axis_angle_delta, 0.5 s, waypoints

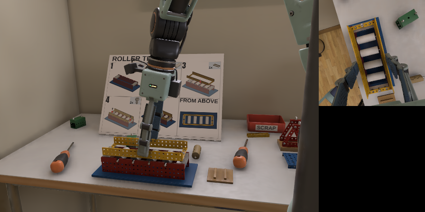R 432 173 84, 9 18 -98, 90 -44 0, 73. Base. Camera -208 274 347, 95 -19 -26, -21 -98 -3

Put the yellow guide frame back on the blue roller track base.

position: 0.0 0.1 -0.3; rotation: 0.00 0.00 -1.00 0.5; gripper: 6.0
base: 0.0 0.0 0.0
